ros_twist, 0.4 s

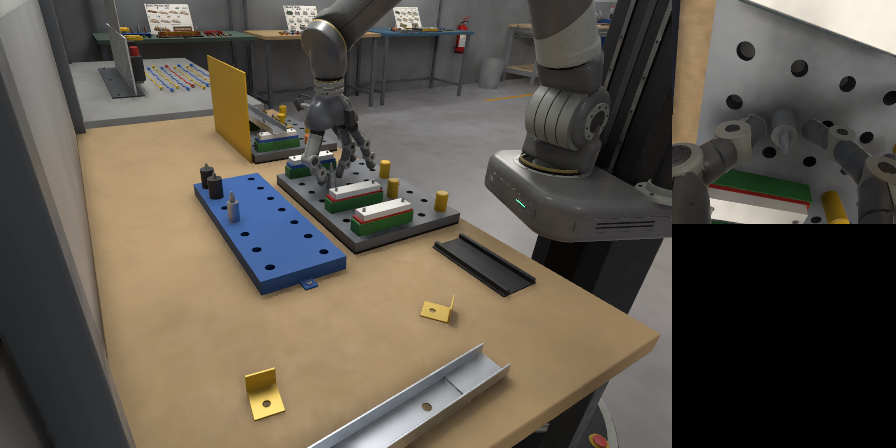R 505 -120 926, -4 -3 -100, -79 -62 5, 29, tips 0 -27 176, 30 103 173, 0 25 177, -30 103 173. Base. Camera 614 757 1282, -12 -87 -48, -99 12 3

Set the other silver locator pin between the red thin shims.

twist: {linear: {x: 0.000, y: 0.000, z: 0.024}, angular: {x: 0.00, y: 0.00, z: 0.00}}
gripper: {position: 0.036}
thumb: {thumb_x: 0.000, thumb_y: 0.000, thumb_z: 0.000}
index: {index_x: 0.000, index_y: 0.029, index_z: -0.023}
middle: {middle_x: 0.000, middle_y: 0.000, middle_z: 0.000}
ring: {ring_x: 0.000, ring_y: 0.028, ring_z: -0.022}
cmd_vel: {linear: {x: 0.000, y: 0.000}, angular: {z: 0.000}}
